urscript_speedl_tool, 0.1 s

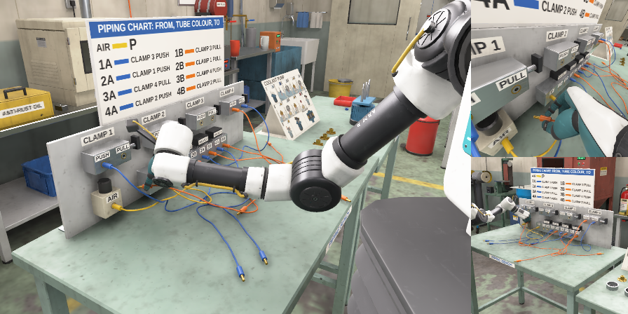R -225 433 859, -50 86 8, 15 0 99, 0, tips 14 35 124, 16 57 125, 7 45 63, -11 42 56, -22 42 51. Base. Camera 528, 0 38 92, 100 -1 0

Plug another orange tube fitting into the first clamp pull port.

speedl(in_tool([0.014, -0.014, -0.065, -0.17, 0.06, 0.36]), a=5)
rq_move(255)
set_thumb([0.000, 0.000, 0.000])
set_index([0.000, 0.000, 0.000])
set_middle([0.000, 0.000, 0.000])
set_ring([0.000, 0.000, 0.000])
set_little([0.000, 0.000, 0.000])
set_base([0.000, 0.000, 0.00])
